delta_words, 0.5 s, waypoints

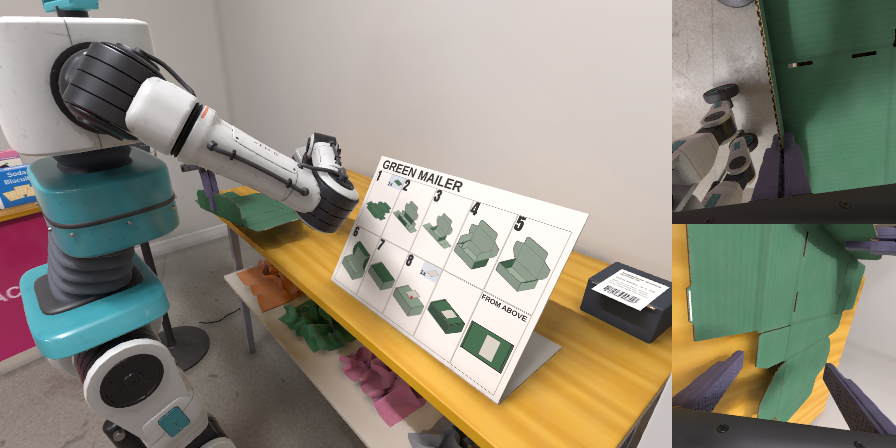R -112 386 1037, -29 69 67, -42 -72 56, 110. L -380 428 1074, 15 97 -21, 80 0 60, 3. Base. Camera 1264, -1 42 91, 100 3 0

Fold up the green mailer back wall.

R left 45 down 32 away 63 tipaway 0 L right 1 down 6 near 2 tipaway 1 tipleft 1 close 2 B500500500
